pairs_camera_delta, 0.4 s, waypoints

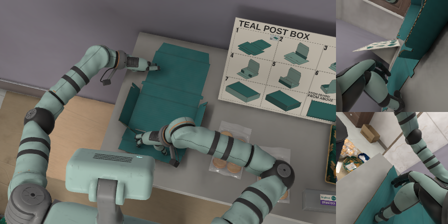R -51 115 1464, 1 43 90, -94 -30 15, 75, tips 13 -5 105, 17 83 105, 4 83 105. L -59 -146 1619, 47 12 88, -88 0 47, 26, tips 13 -13 91, 13 -65 92, 5 -36 62. Base. Camera 1413, 0 -43 -90

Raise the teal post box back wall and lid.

R: position x=+15 y=-48 z=-12 grip=-1 thumb thumb_x=+0 thumb_y=+0 thumb_z=+0 index index_x=+0 index_y=+0 index_z=+0 middle middle_x=+0 middle_y=+0 middle_z=+0 | L: position x=-2 y=-1 z=+0 grip=-1 thumb thumb_x=+0 thumb_y=+0 thumb_z=+0 index index_x=+0 index_y=+0 index_z=+0 middle middle_x=+0 middle_y=+0 middle_z=+0 | base forward=+0 left=+0 turn_left=+0.0
